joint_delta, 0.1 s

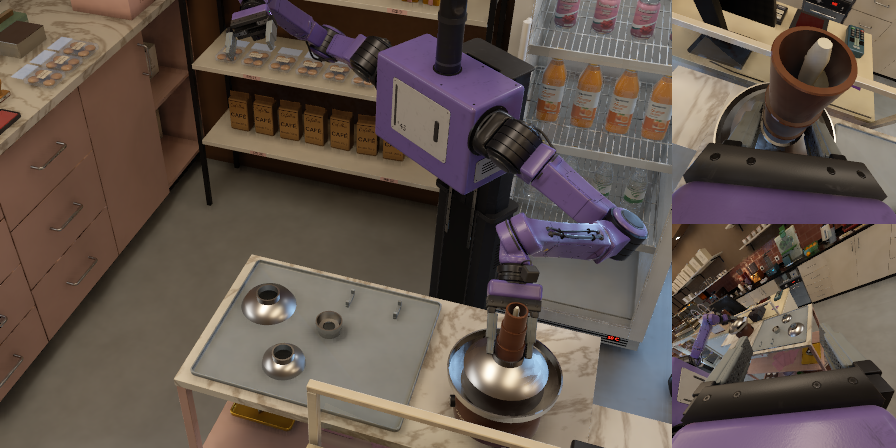R joints 143 117 79 124 114 80 -35, 379 -341 381, 59 77 -23, 70 -63 -32, 94. L joints 144 117 56 123 10 98 18, 441 598 190, 56 53 -63, 69 -73 0, 58. Torso joints 790. Camera 1274 1179 1319, -46 -61 -65, -79 61 0

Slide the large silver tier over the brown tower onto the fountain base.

L500500500500500500500528
